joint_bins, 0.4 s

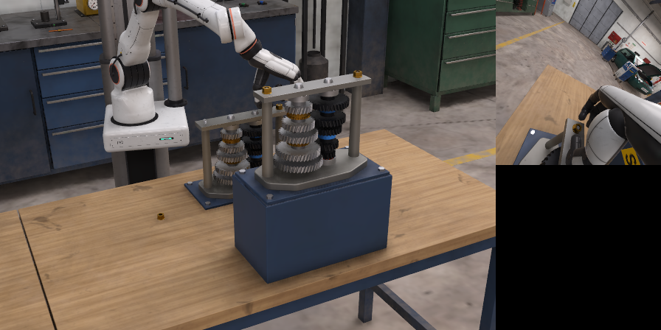R joints -28 29 70 15 77 -95, 584 431 1021, 1 2 -100, -1 100 2, 21, tips 23 37 154, 24 96 157, 9 62 105, -14 57 94, -30 56 85. Torso joints 425. Base. Camera 2315 79 1676, -90 13 -43, 16 99 -2

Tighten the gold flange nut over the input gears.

128 128 129 128 127 127 33 129 130 128 129 126 127 128 128 128 128 128 128 128 128 128 128 128 128 128
